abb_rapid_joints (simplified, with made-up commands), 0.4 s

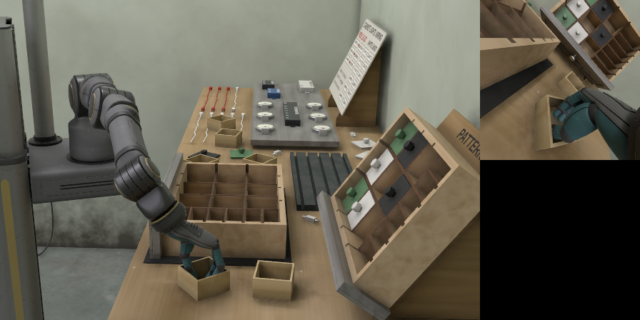R joints 85 77 -14 28 53 65 -82, 178 -602 23, 1 -1 -100, 92 -39 1, 15, tips 13 25 104, 17 52 105, 4 53 105. Torso joints 530. Base. Camera -85 -1601 593, 30 90 -32, 95 -31 1
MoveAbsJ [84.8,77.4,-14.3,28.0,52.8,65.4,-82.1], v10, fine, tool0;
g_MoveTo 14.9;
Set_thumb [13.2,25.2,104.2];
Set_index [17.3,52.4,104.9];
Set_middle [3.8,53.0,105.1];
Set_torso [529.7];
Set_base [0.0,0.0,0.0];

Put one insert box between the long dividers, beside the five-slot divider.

MoveAbsJ [84.8,77.4,-14.3,28.0,52.8,65.3,-82.2], v10, fine, tool0;
g_MoveTo 0.0;
Set_thumb [13.8,38.7,99.8];
Set_index [17.1,44.3,102.8];
Set_middle [3.8,46.8,103.0];
